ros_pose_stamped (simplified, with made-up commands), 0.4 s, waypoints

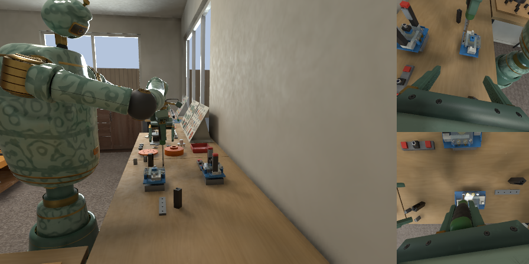R 411 67 990, 9 2 -100, 25 -97 0, 29. L 397 242 940, 0 -71 -71, -100 0 0, 100. Base. Camera 455 -958 1216, 11 97 -20, 99 -11 1
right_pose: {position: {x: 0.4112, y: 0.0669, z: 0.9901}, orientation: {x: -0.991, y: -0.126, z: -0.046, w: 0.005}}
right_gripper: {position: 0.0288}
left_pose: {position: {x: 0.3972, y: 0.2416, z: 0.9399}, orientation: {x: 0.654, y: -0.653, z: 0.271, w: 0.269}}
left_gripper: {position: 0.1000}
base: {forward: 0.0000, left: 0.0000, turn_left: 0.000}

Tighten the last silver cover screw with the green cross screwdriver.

right_pose: {position: {x: 0.4113, y: 0.0669, z: 0.9896}, orientation: {x: -0.941, y: 0.334, z: -0.046, w: -0.020}}
right_gripper: {position: 0.0000}
left_pose: {position: {x: 0.3973, y: 0.2415, z: 0.9396}, orientation: {x: 0.654, y: -0.653, z: 0.271, w: 0.270}}
base: {forward: 0.0001, left: 0.0000, turn_left: 0.000}
